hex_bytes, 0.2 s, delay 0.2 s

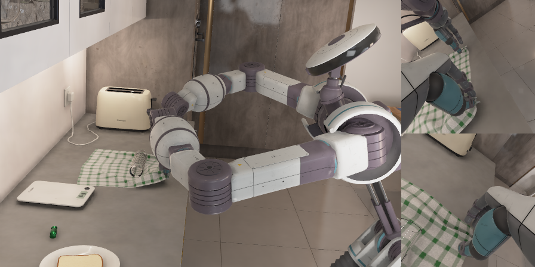R -82 680 2039, 0 100 -1, 4 1 100, 45, tips 21 25 153, 30 90 155, 6 91 154. L -79 664 1768, 0 100 3, 7 3 -100, 0, tips 23 -50 152, 32 -66 155, 6 -61 152. Camera 726, 2 28 96, 100 -7 0

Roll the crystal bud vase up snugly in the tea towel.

7F57FD8568057F580B9EE800800800800800800800800800800800800800800800FFF800800800800800800800800800
